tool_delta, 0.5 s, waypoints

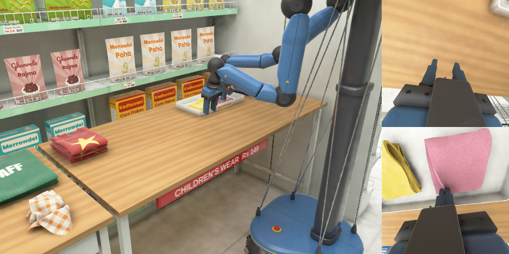R 191 605 1845, -4 100 -3, 71 5 70, 3. L 83 521 1412, -10 98 20, 71 -7 70, 40. Base. Camera 1454, -1 40 92, 100 1 0

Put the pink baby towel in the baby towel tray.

R499489500475501499497 L500500500 B500500500
